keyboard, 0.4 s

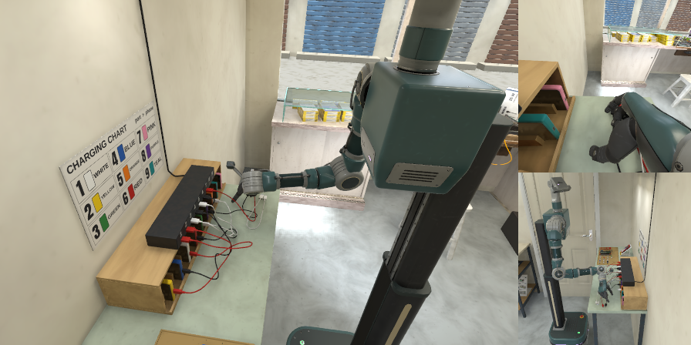R -58 701 929, -47 85 23, 45 1 89, 47, tips 15 4 123, 15 89 124, 6 43 75, -10 41 66, -21 39 60. Base. Camera 731, 2 54 84, 100 -3 0

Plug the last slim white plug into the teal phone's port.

> d14 r14 s5 k2 e18 j2 x1
